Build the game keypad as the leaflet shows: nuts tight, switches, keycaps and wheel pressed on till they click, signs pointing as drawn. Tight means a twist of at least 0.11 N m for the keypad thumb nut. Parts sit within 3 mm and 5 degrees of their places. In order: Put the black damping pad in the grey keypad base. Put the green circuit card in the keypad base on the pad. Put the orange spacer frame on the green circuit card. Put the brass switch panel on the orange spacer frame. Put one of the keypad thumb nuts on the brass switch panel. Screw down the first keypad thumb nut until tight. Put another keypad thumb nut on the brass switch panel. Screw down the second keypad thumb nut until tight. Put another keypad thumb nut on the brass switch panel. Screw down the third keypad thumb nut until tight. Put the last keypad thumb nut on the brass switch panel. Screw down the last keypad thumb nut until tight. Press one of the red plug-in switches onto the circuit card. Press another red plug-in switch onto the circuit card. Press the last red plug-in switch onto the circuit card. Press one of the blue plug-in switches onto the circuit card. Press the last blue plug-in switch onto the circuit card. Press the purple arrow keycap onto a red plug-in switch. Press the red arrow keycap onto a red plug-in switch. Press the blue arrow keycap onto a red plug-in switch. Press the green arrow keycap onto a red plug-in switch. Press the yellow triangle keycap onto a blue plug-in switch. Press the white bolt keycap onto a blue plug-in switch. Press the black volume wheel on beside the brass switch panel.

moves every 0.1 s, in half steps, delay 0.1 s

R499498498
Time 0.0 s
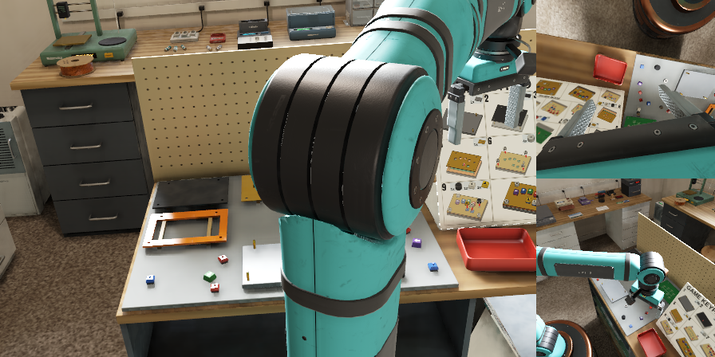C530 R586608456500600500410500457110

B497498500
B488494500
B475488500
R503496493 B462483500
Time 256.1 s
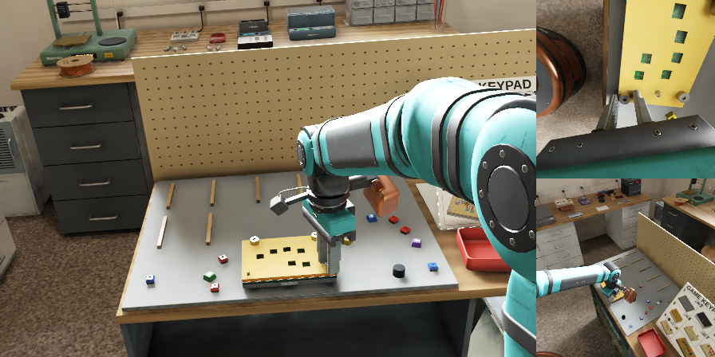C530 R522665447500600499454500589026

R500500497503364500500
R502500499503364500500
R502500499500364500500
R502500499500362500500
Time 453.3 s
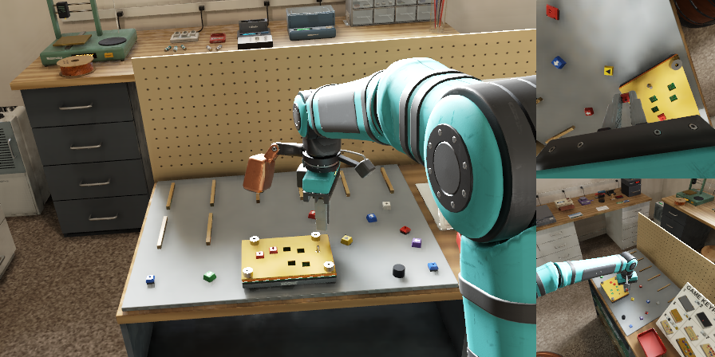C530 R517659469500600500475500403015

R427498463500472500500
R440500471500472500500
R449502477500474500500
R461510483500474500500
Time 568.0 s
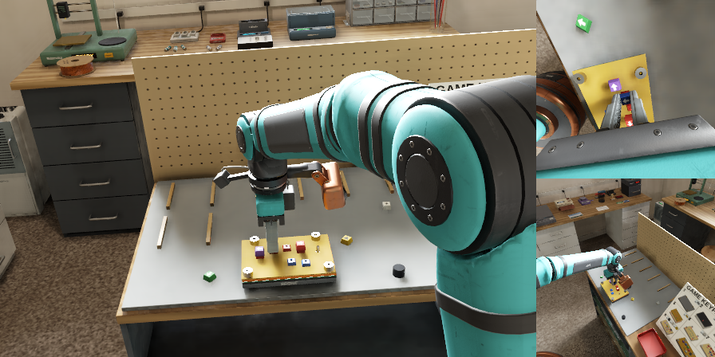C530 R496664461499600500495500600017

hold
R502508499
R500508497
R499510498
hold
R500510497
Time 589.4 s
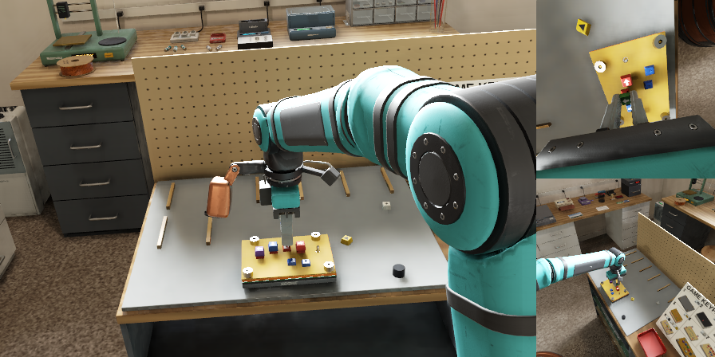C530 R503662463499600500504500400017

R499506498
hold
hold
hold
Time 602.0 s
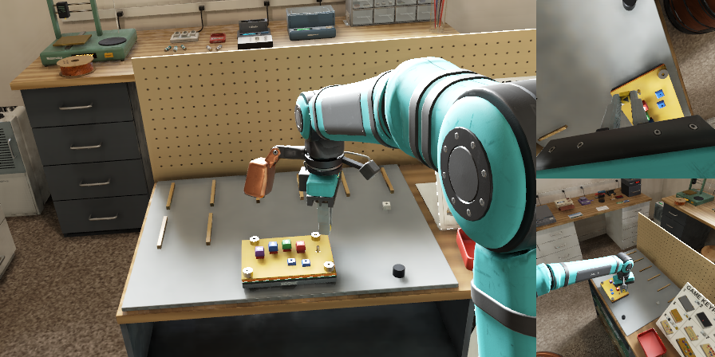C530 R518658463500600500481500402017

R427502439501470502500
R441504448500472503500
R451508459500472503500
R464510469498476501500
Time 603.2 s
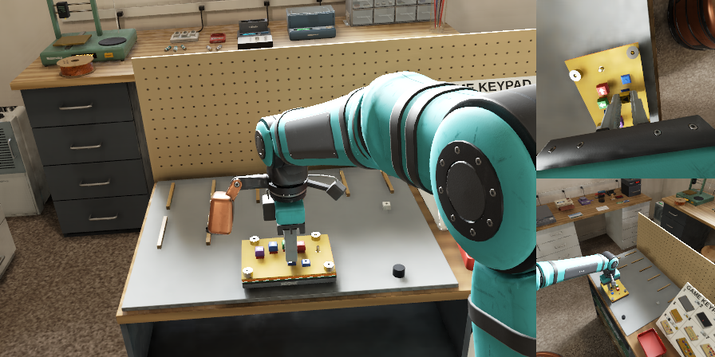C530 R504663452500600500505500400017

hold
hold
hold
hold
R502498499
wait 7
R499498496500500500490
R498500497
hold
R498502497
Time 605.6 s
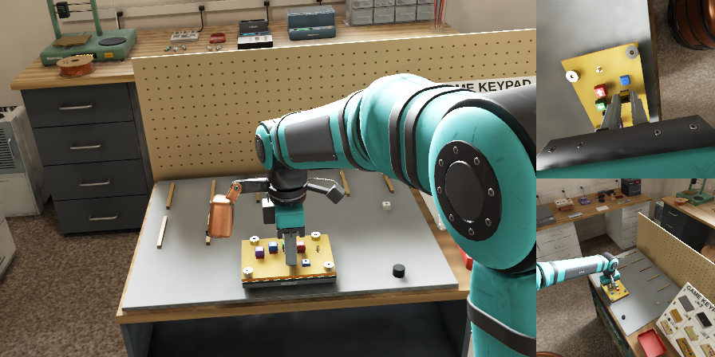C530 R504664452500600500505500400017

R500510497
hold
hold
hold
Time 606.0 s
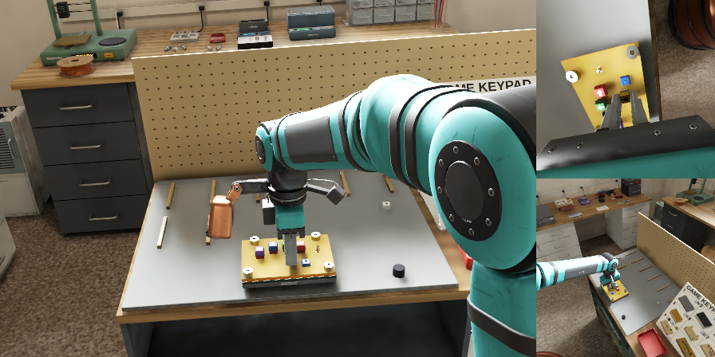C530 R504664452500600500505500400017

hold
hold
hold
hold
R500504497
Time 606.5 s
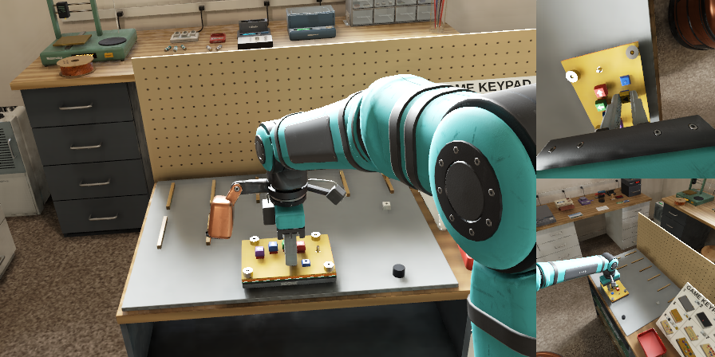C530 R504664452500600500505500400017

hold
R500502497
R500500497500500500514
R500500497500500500509
hold
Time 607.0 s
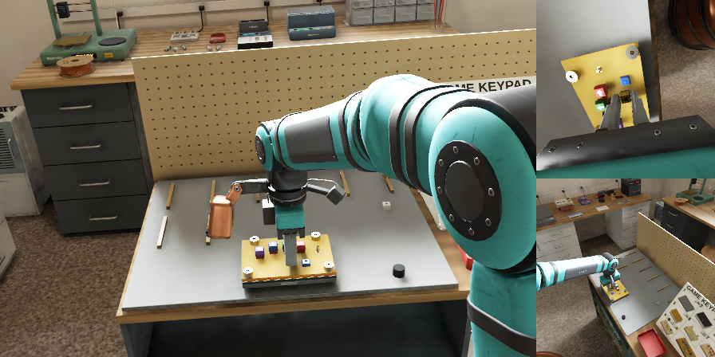C530 R504665452500600500505500400026

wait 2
R502494499
R502490499
R500484497
R500478497
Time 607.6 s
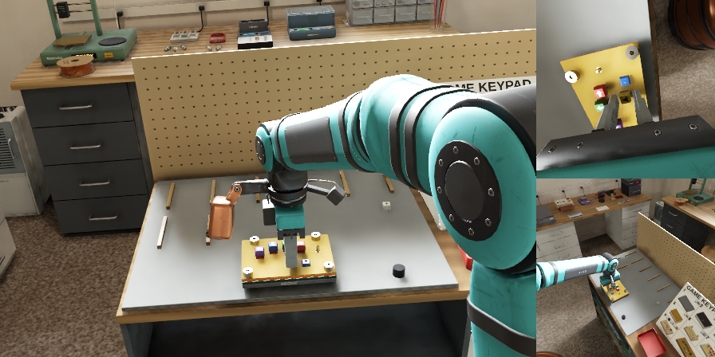C530 R504664452500600500505500400026

R500474497
R500474497
R500480497
hold
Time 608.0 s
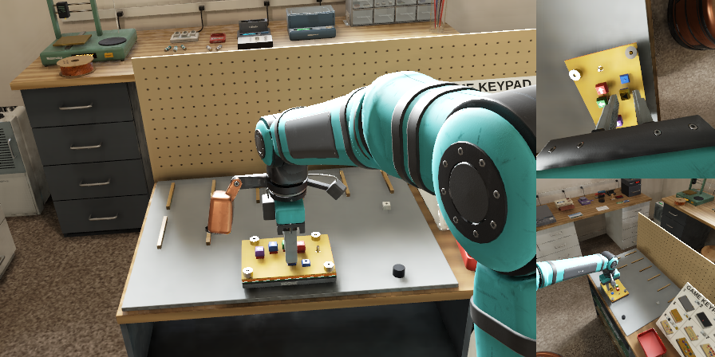C530 R504661451500600500505500400026

hold
hold
hold
R502494499500500497503
R503492500501500494500
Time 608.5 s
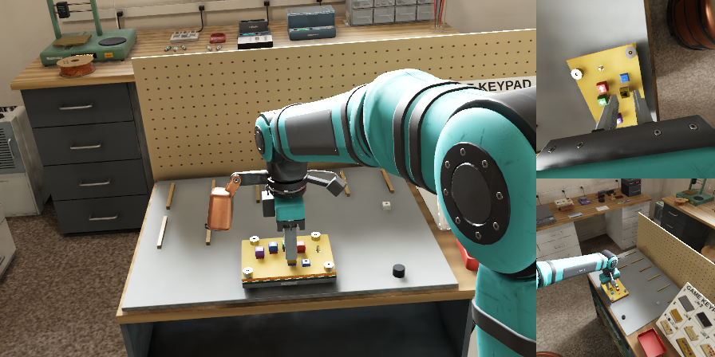C530 R504660451500600500505500400027

R504492502501502494500
R507494507500502493500
R515498514500502493500
R522500521500502493500
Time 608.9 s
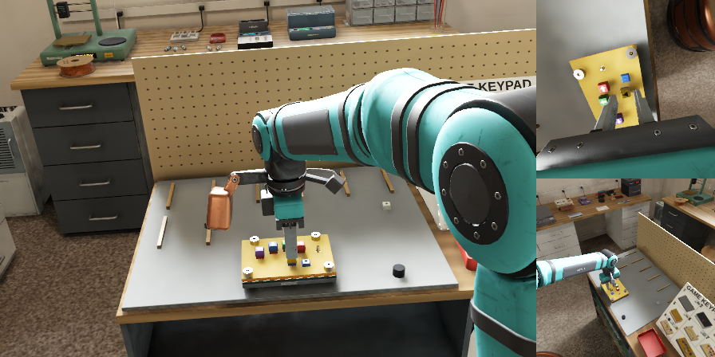C530 R505659452503600500504500400029

R532500531500502493500
R541500540501502492500
R550500550501502492500
R556498556501502492500
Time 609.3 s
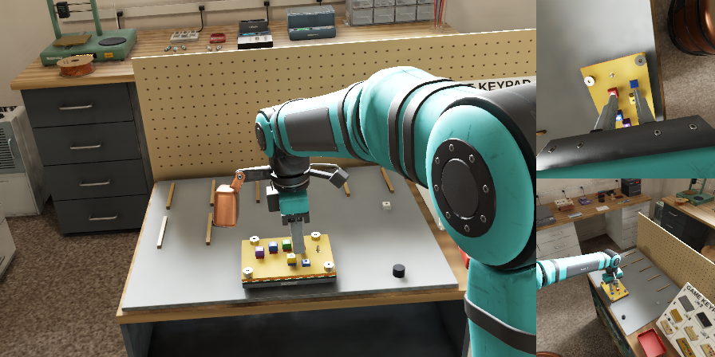C530 R509660456506600500503500400029

R564496560501502492500
R571496562501502492500
R573498566500504493500
R576498569500504493500
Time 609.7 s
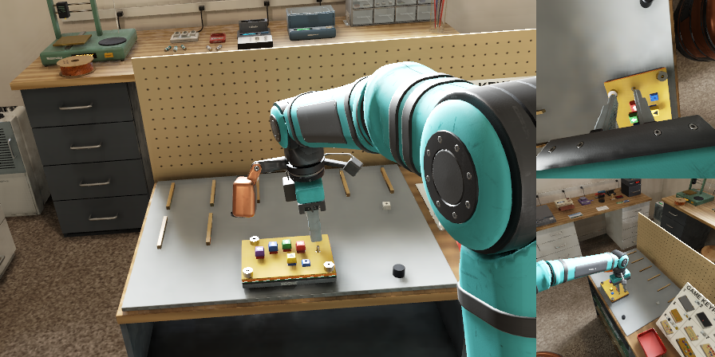C530 R519660466511599500502500400029

R576498573501502492500
R577498578501502492500
R579498577501502492500
R579500577501502492500
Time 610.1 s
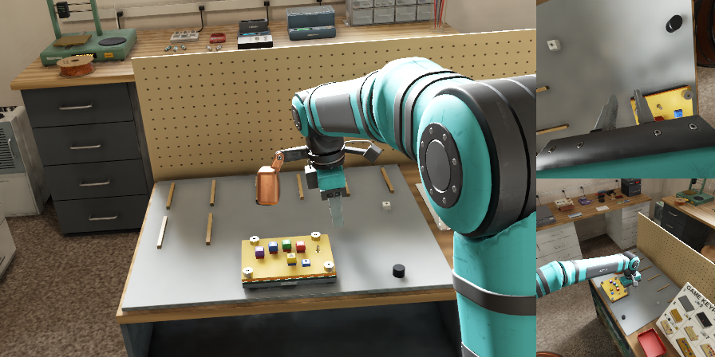C530 R531660478514599500500500400029

R575500572501502492500
R571498570501502492500
R568498565500502493500
R562500559500502493500
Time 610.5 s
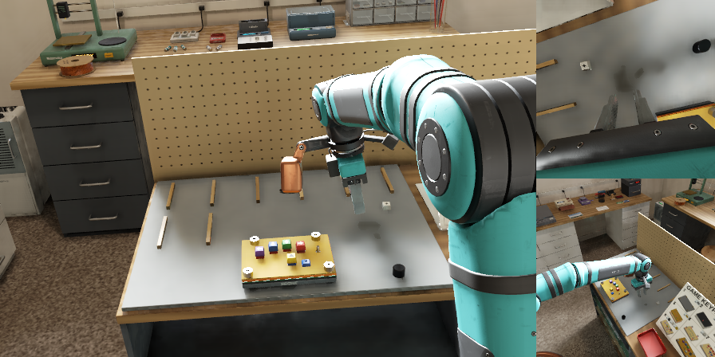C530 R542660489518598500499500400029

R555500554499504496500
R550498550
R542498542
R537500535502502499500
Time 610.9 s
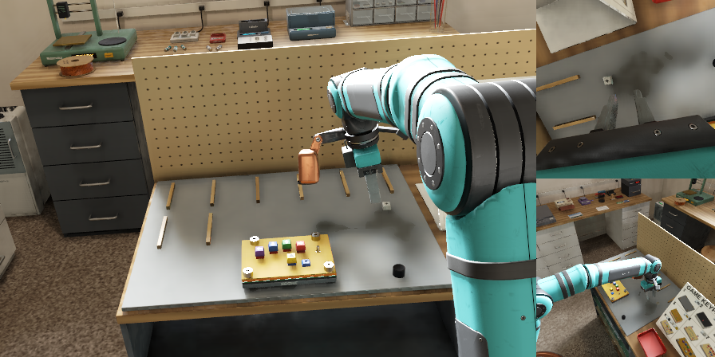C530 R551660498520598499498499400029

R528506526
R524512520502502499500
R518524514
R514532510500502500500
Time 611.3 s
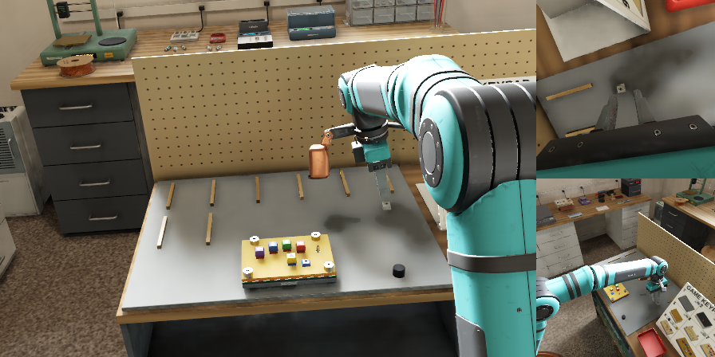C530 R556662502521598499497500400029

R509532506
R505526504500502500500
R503516500
hold
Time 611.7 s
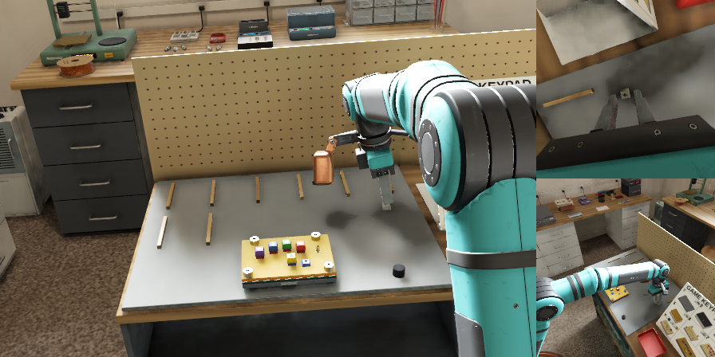C530 R557667504520598499496500400029

hold
hold
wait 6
R500500500
R498504501
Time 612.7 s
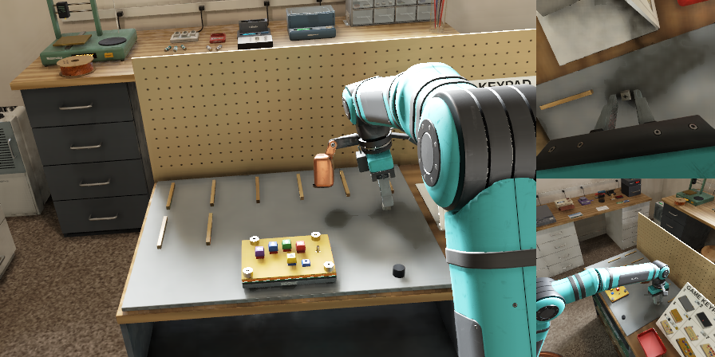C530 R557668504521598499496500400029

R498508501500502500500
R496512501
R497516500
R497518500
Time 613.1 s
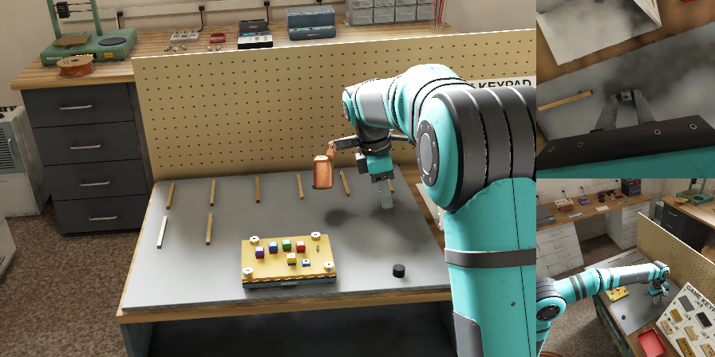C530 R557670504520598498495499400029

R499514498
R499510498
hold
hold
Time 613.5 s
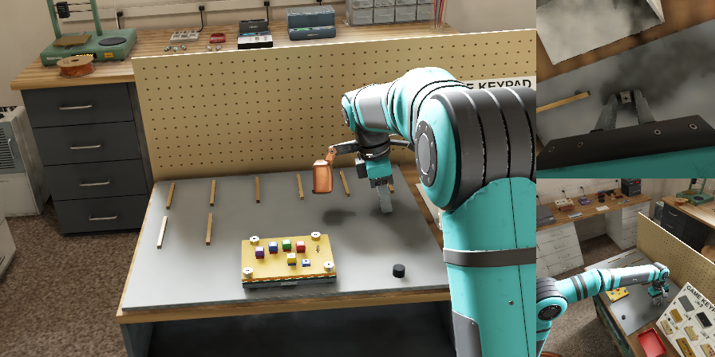C530 R557672505520598498495500400029

R499500498500502500493
hold
R499500496500500500493
hold
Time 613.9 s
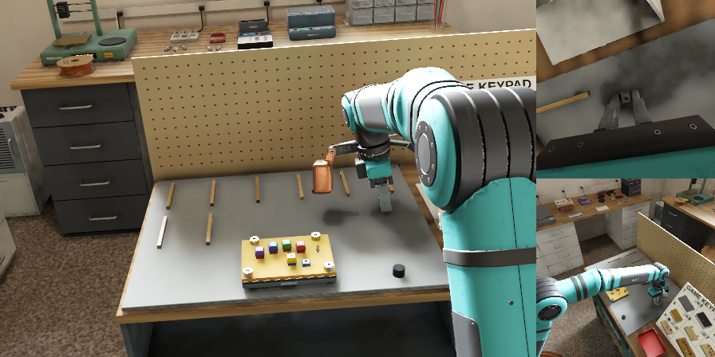C530 R557672505520598498494500400018

R499500496500500500493
hold
hold
R499500498500500500500
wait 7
R499490498
R499480498
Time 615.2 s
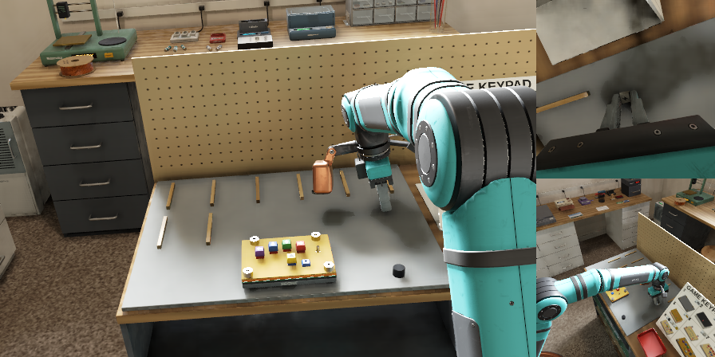C530 R557672504520598499494500400017

R499462498500498500500
R498444497
R498438497
R499442498500498500500
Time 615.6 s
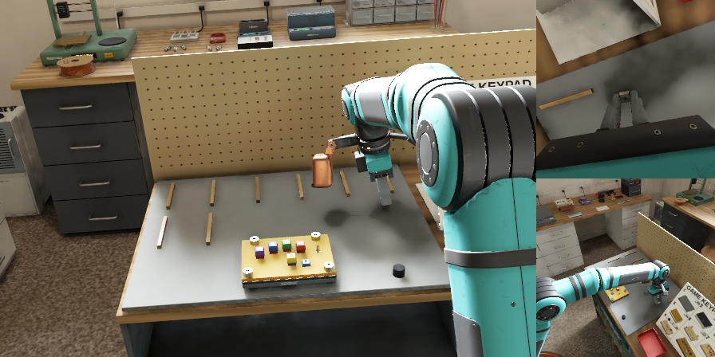C530 R557667504520598499495500400017

R499452498
R499462498500498500500
R495476493500498500500
R491484487
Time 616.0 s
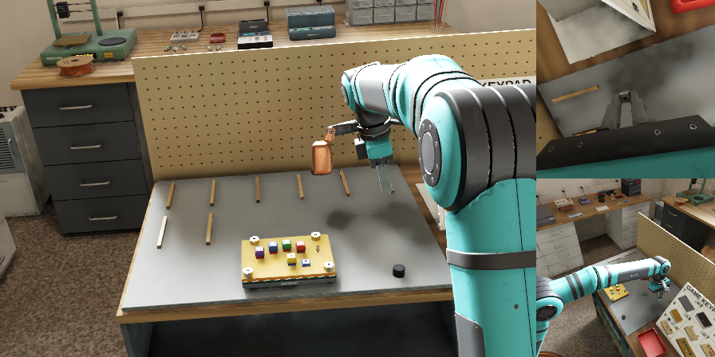C530 R557660504520598499496500400017

R485490479502496499500
R478494469
R468496459
R460496450500498500500
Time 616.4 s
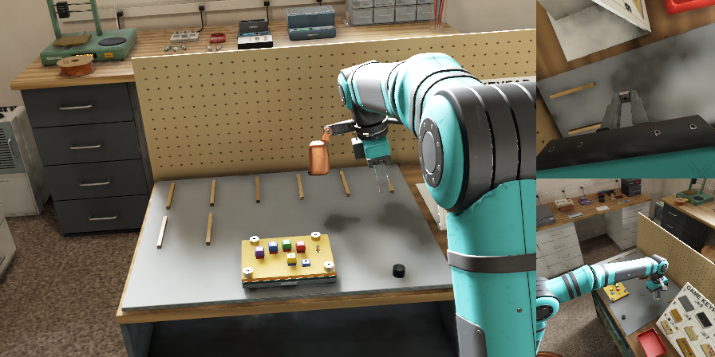C530 R554659501521598500498500400017

R450496443
R445496436500496500500
R439498431
R434496424
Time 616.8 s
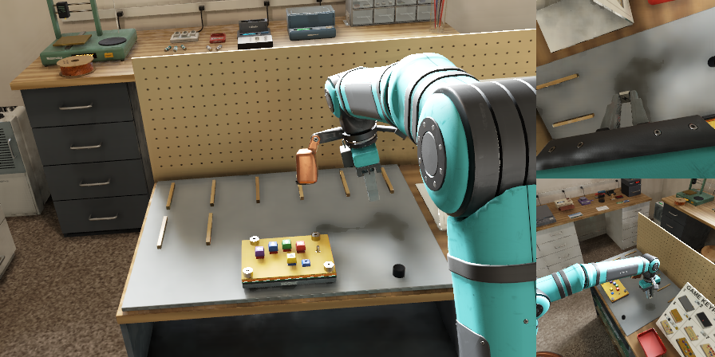C530 R546659492521598500499500400017

R431494419498498501500
R430492415
R430490415498498501500
R430492415
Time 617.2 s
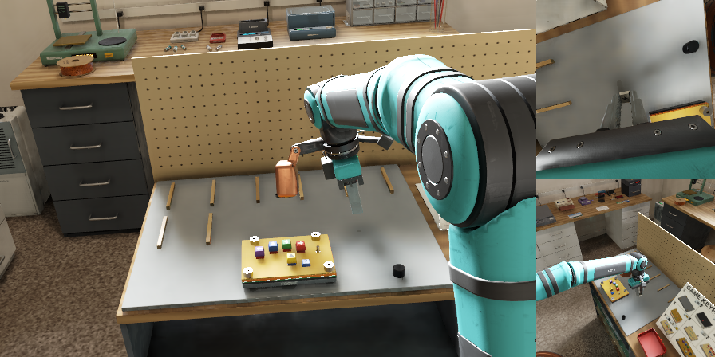C530 R535658480521598500500500400017

R431494416500498500500
R432496418501496502500
R435498421
R437496425
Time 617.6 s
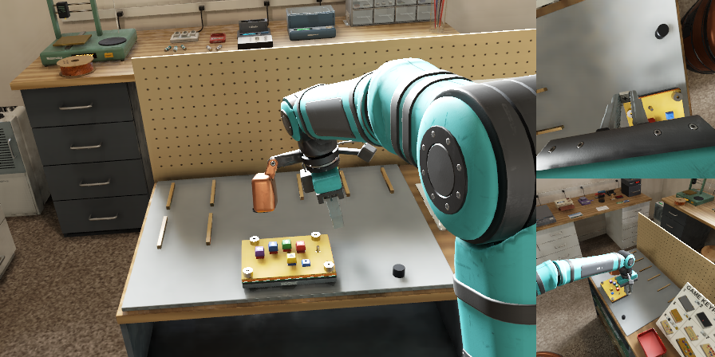C530 R526658469521598500502500400017

R443498430498498501500
R447496435
R452498443498498501500
R457498450500498500500
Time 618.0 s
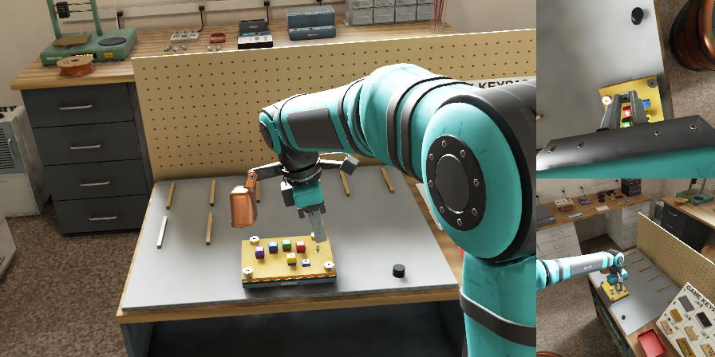C530 R516658457521598500503500400017

R466504458500496500500
R473510465
R480512475
R486512480
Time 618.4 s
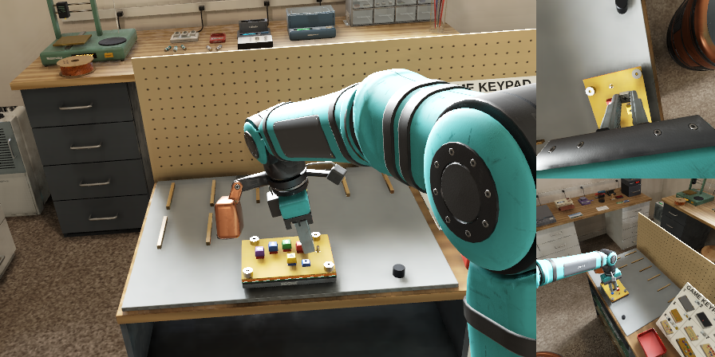C530 R512659452521598501504500400017

R491512487
R497512492
R500510497
R502510499
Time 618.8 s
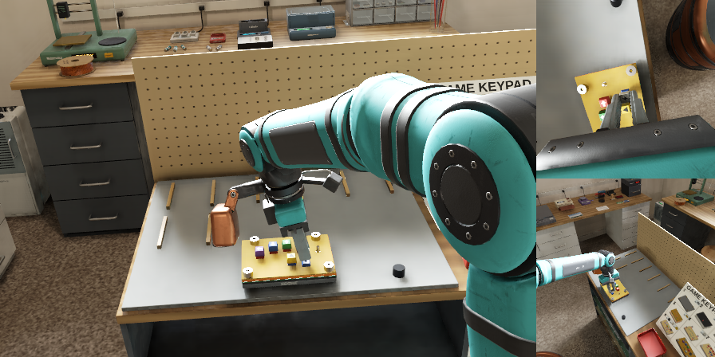C530 R510661450521598501505500400017

hold
hold
hold
hold
hold
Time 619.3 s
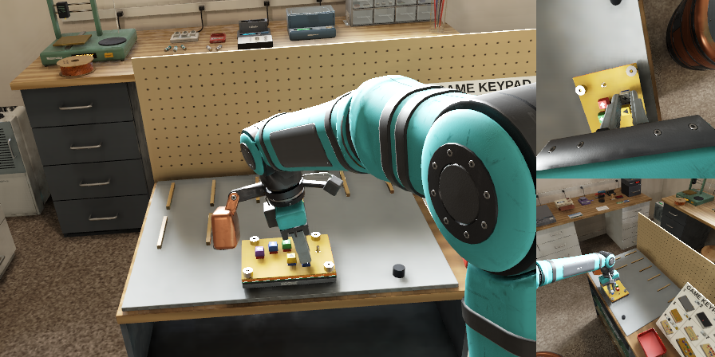C530 R511663451521598501505500400017

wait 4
R502498499500500500490
R502500499
hold
R502502499
R502504499
R499506498
R499506498
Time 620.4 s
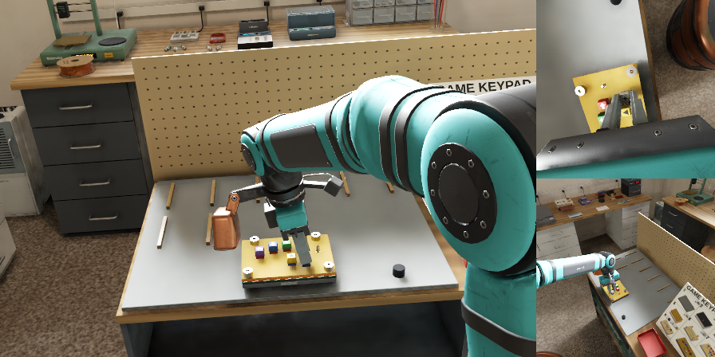C530 R511663451521598501505500400017

R499504498
R502504499
R502504499
R502506499
R500508497
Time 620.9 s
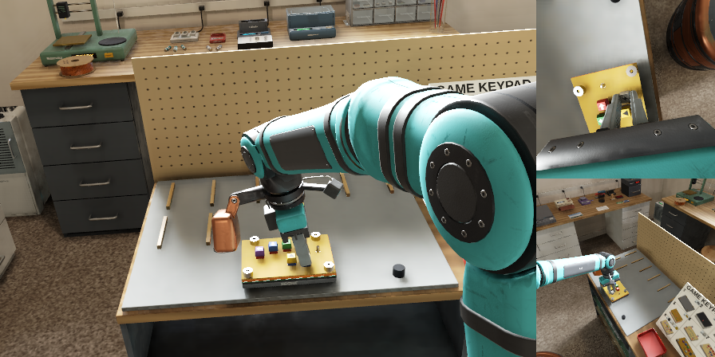C530 R511664451521598501505500400017

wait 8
R502504499
hold
R502502499
R502502499500500500515
R502502499500500500509
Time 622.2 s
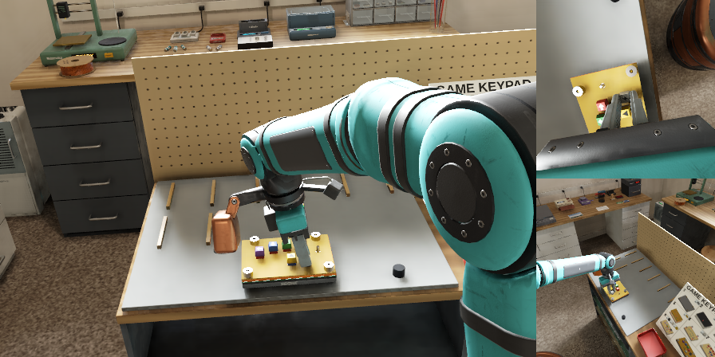C530 R511664450521598501505500400017

hold
hold
hold
R499494498
R499490498
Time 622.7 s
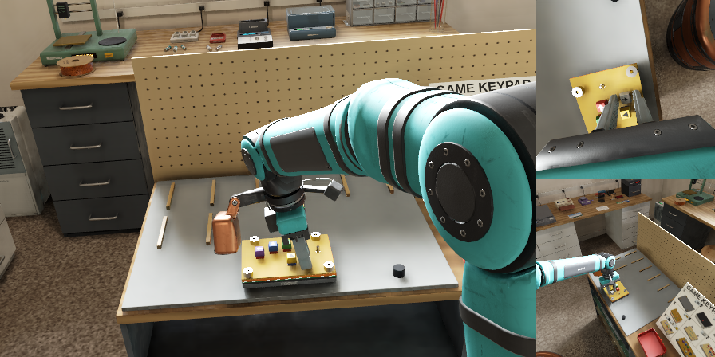C530 R511665451521598501505500400026

R498482497
R500478497
R500474497
R502474496
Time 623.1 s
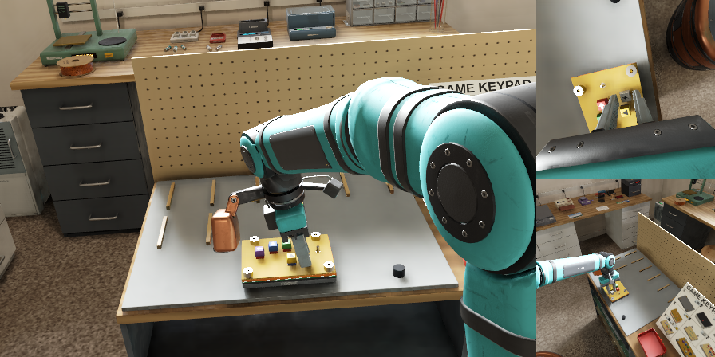C530 R510663450521598501505500400026

R500480497
hold
hold
hold
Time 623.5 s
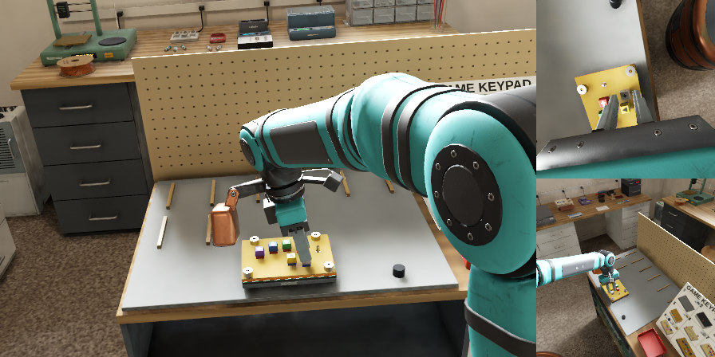C530 R511660450521598501505500400026

hold
R502492499501500504508
R503490500500500507500
R510490500500500510500
R520492498501500512500
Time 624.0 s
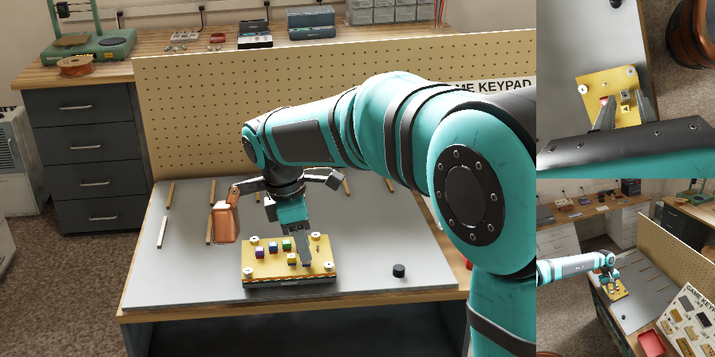C530 R511659450518598501505500400034

R539496497499500513500
R557498494499500513500
R576502493499500513500
R590502493501500512500
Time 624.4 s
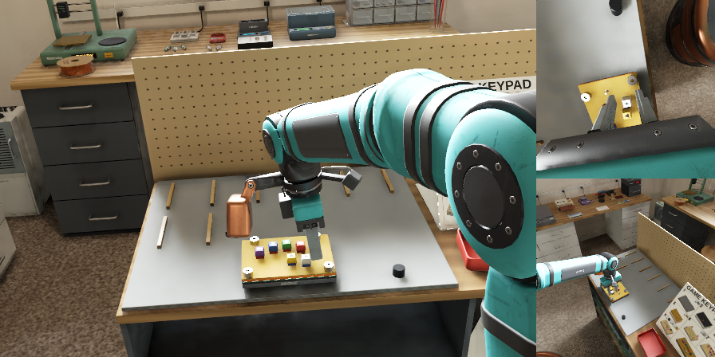C530 R517659450512599500505500400034

R597500492501500512500
R603500493501500512500
R606500494498500511500
R604500495500500510500
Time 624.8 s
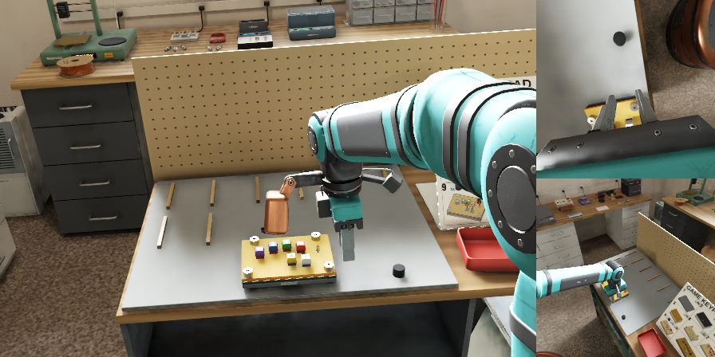C530 R531660449505600500505500400034

R597500492500500510500
R585502492500500507500
R569506493
R553510495
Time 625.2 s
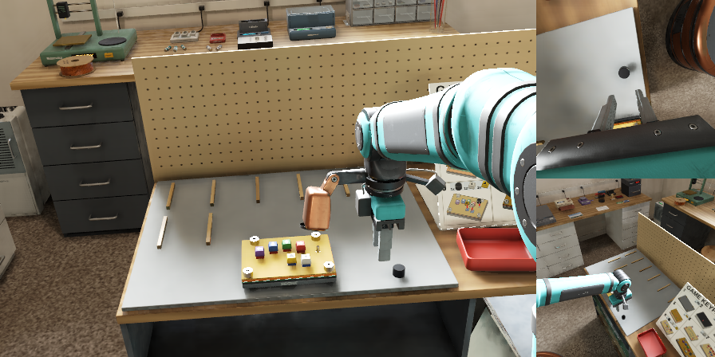C530 R547660448500600500505500400034

R537522496
R527530496
R518534495
R511530495
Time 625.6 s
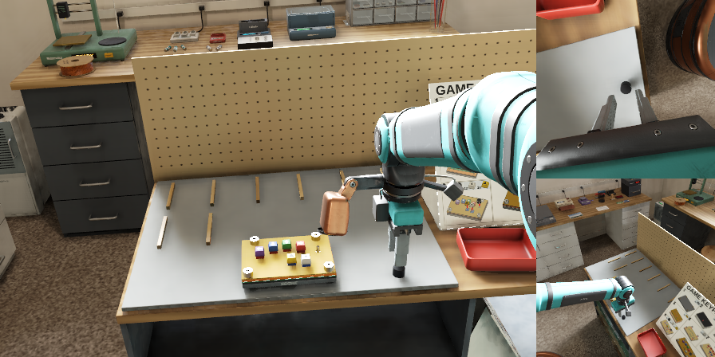C530 R552665448500600500505500400034

hold
R502508496
hold
hold
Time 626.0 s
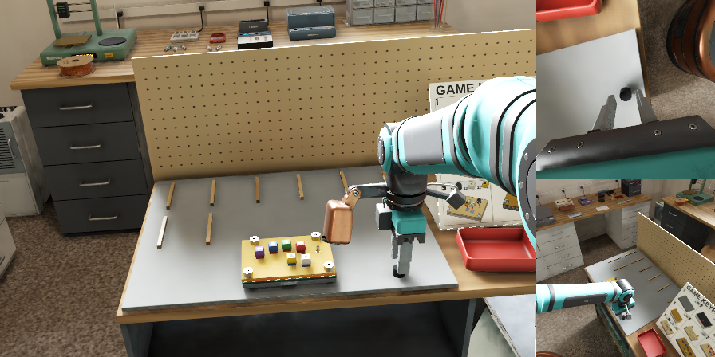C530 R553667448500600500505500400034

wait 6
R499500498
R497504500
R497508500
R497512500
R499512498
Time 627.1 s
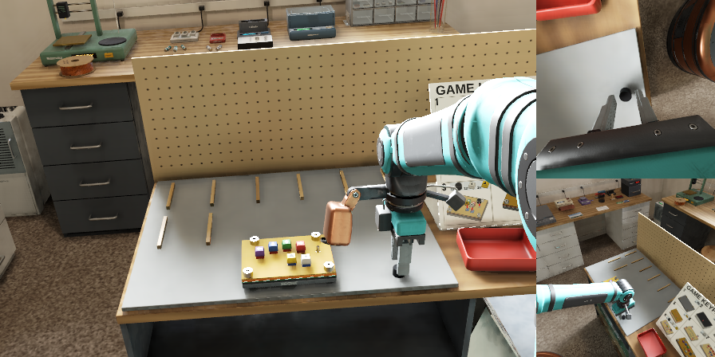C530 R553668448500600500505500400034

R500512497
R500510497
R500508497
hold
